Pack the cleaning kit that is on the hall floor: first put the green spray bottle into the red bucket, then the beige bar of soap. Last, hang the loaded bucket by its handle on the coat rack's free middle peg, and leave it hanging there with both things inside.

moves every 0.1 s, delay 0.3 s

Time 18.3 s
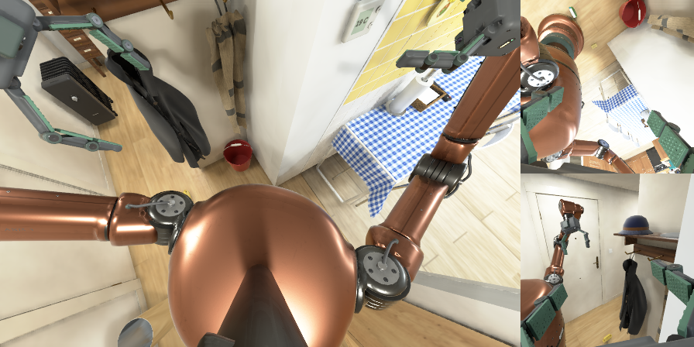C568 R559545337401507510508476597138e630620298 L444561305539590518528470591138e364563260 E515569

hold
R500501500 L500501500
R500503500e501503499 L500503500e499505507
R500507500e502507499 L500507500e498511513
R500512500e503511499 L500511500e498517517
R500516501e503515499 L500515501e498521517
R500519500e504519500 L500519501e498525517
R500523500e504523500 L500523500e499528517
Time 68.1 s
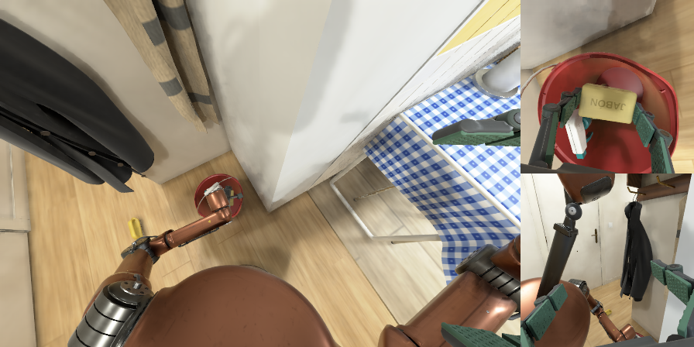C568 R536534252401507510508476597138e633610233 L456741306498597525492525404086e386685237 E515569

L497553504499502498500
L498553503498502498500
L498553503497502498500
L499552502497502497500
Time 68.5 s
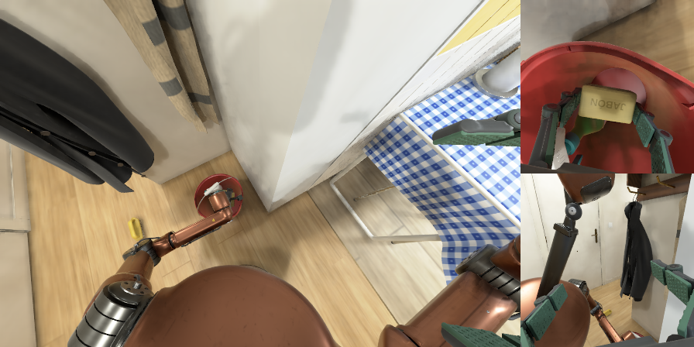C568 R536534252401507510508476597138e633610233 L454760308500597524491523403086e387686235 E515569

L499552502497503497500
L499552502497502497500
L498549503497502497500
L499541502497502498500
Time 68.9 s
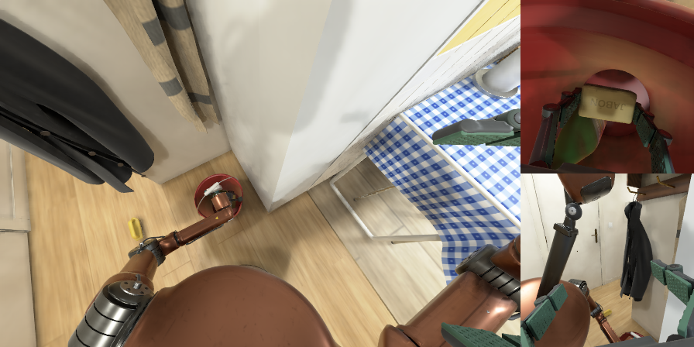C568 R536534252401507510508476597138e633610233 L454778309503598520489520403086e391688236 E515569

L499532501498502498500
L500523501498501499500
L499518500499501499500
L500510500
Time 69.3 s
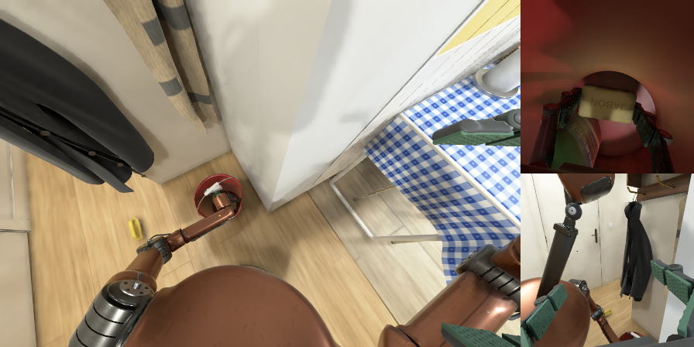C568 R536534252401507510508476597138e633610233 L453794309506599516487517402086e396690238 E515569

L500505500500500500514
L500501500500500500512
hold
hold
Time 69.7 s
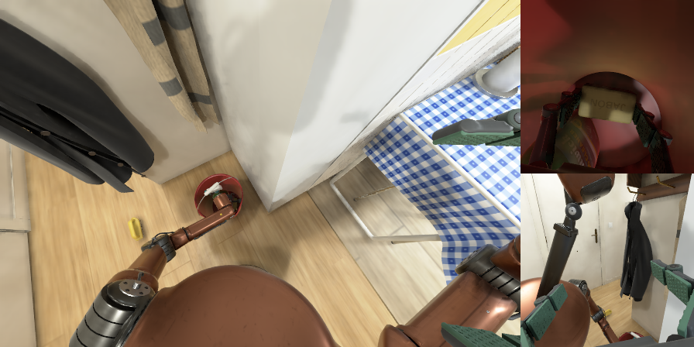C568 R536534252401507510508476597138e633610233 L453800310507599515486516402087e400691240 E515569

hold
hold
L500488499
L500475499501499501500
L501457498503498502500
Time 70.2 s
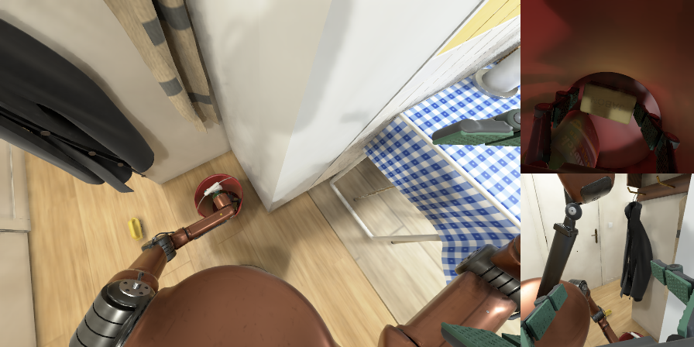C568 R536534252401507510508476597138e633610233 L453801310507599515486516402098e400691240 E515569

L502445497504497503500
L502437497505497503500
L501433497505496503500e481494488
L502432496504497503500e484494491
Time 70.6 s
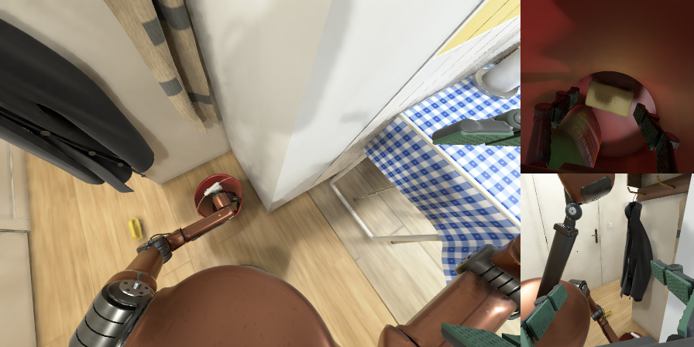C568 R536534252401507509508476597138e633610233 L453789309505598517487518402098e395689238 E515569

L502432496503497503500
L503432496503498502500
L504432495502498502500
L504432494
